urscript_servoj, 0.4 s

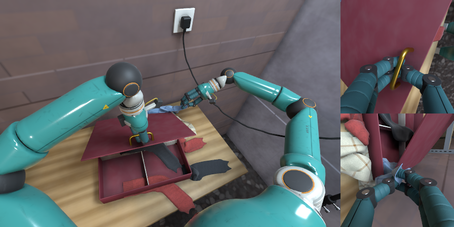R joints 98 84 -60 92 141 -59 -64, 579 -175 894, 11 81 -57, 8 57 82, 0, tips 0 -2 145, 12 3 147, -12 1 144. L joints 132 62 -58 109 -64 103 -91, 430 83 995, 2 -11 -99, -100 -10 -1, 0, tips 0 2 142, 12 4 143, -12 4 143. Torso joints 308. Base. Camera 149 163 1447, 56 -35 -75, -44 -89 8
servoj([1.7078, 1.4692, -1.0509, 1.6096, 2.4622, -1.0255, -1.1118]) # right
rq_move(255) # right
set_thumb([0.000, -0.002, 0.145]) # right
set_index([0.012, 0.003, 0.147]) # right
set_middle([-0.012, 0.001, 0.144]) # right
servoj([2.3097, 1.0826, -1.0115, 1.9015, -1.1244, 1.7964, -1.5849]) # left
rq_move(255) # left
set_thumb([0.000, 0.002, 0.142]) # left
set_index([0.012, 0.004, 0.143]) # left
set_middle([-0.012, 0.004, 0.143]) # left
set_torso([0.308])
set_base([0.000, 0.000, 0.0000])

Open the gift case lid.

servoj([1.7026, 1.4659, -1.0525, 1.6069, 2.4630, -1.0247, -1.1172]) # right
set_thumb([0.000, 0.030, 0.121]) # right
set_index([0.012, -0.026, 0.130]) # right
set_middle([-0.012, -0.021, 0.132]) # right
servoj([2.4522, 1.0291, -1.1544, 1.6376, -1.0705, 1.8241, -1.9362]) # left
set_thumb([0.000, -0.022, 0.125]) # left
set_index([0.012, 0.023, 0.131]) # left
set_middle([-0.012, 0.023, 0.132]) # left
set_torso([0.310])
set_base([0.000, 0.000, -0.0003])
